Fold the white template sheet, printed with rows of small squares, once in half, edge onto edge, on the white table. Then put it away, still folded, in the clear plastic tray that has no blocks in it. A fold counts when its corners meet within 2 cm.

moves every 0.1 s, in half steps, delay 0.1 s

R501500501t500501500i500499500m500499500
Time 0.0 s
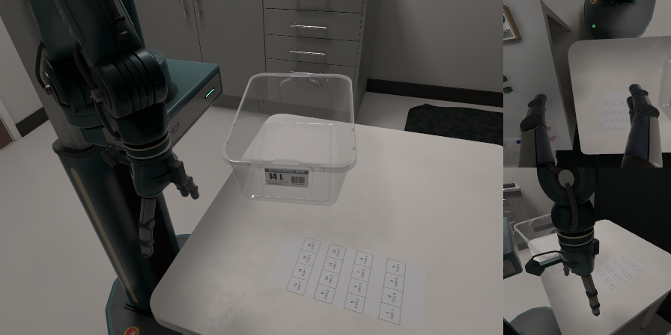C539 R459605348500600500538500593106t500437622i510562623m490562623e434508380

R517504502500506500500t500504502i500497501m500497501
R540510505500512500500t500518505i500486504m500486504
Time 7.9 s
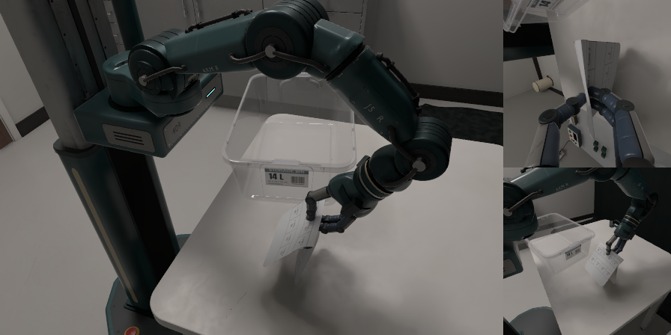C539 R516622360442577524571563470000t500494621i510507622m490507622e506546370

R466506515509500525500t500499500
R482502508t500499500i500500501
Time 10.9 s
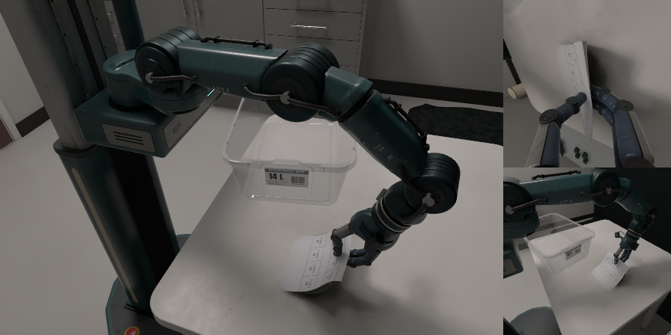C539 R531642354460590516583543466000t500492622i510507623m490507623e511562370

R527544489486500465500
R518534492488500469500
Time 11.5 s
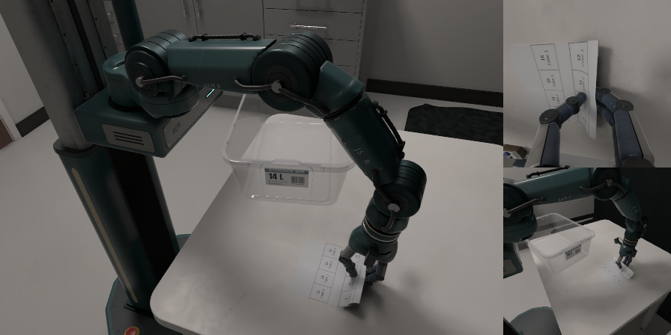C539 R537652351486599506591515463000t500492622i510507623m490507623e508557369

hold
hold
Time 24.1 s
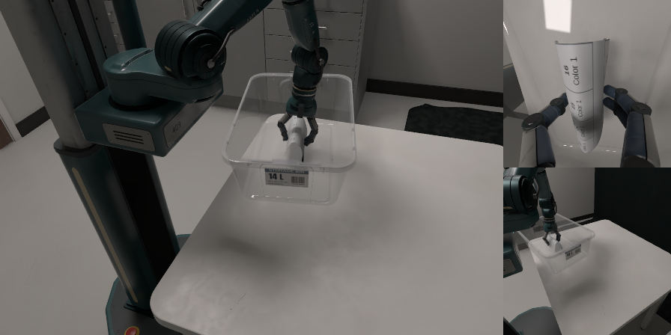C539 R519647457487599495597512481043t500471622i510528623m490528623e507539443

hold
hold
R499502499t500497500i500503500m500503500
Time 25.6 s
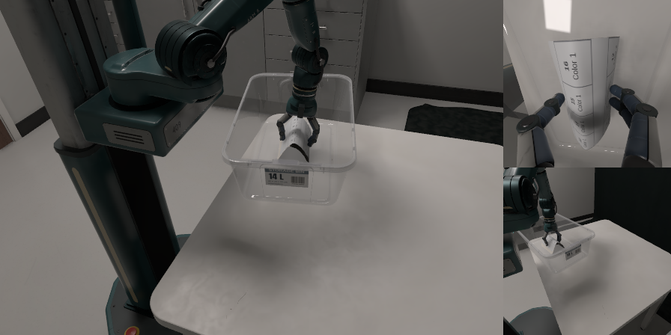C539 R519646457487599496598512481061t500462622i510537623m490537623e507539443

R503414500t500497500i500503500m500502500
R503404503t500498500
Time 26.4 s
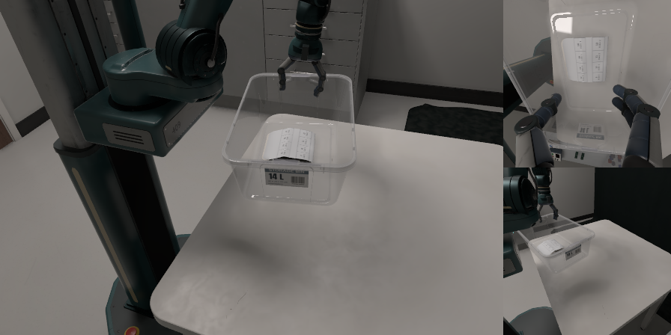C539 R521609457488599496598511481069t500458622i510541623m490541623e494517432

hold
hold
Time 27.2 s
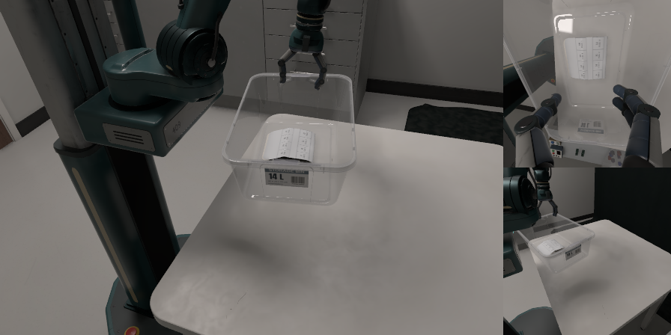C539 R521606457487599495597512481070t500458622i510541623m490542623e492515430

hold
hold
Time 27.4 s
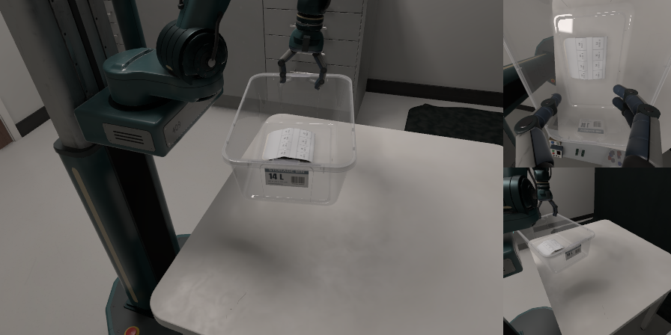C539 R521606457487599495597512481070t500458622i510541623m490542623e492515430

done
